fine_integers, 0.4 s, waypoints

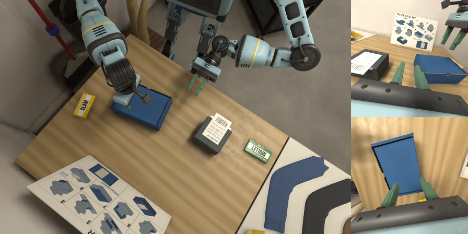R 577 -29 967, 0 1 -100, 100 1 0, 56. L 432 169 934, 96 -15 -21, -16 -99 -4, 26. Base. Camera 803 209 1766, -27 -7 -96, -39 92 4
57728,-2869,96680,-22100,-22262,-70,5593,43181,16918,93435,23818,-2348,19223,2638,0,0,0

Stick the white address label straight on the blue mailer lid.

57720,-2878,96661,-22099,-22261,-67,5593,41927,22649,92788,24757,-9097,20900,2638,-4,-3,0
